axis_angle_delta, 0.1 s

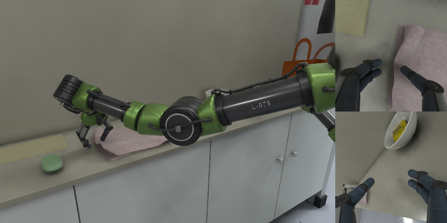R 638 -112 85, 74 52 -42, 0 -63 -77, 70, tips 0 -44 145, 12 43 147, -12 43 147. L 709 568 36, 34 0 -94, 9 -100 3, 38, tips 0 28 145, 12 -27 147, -12 -27 147. Camera -109 766 436, 80 -49 -35, -53 -85 -1

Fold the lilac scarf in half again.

right gripper: 7.0; thumb: 0.0 0.0 0.0; index: 0.0 0.0 0.0; middle: 0.0 0.0 0.0
left position: 0.2 0.6 1.6; rotation: 0.94 -0.33 -0.03 2.9; gripper: 3.8; thumb: 0.0 0.0 0.0; index: 0.0 0.0 -0.1; middle: 0.0 0.0 0.0
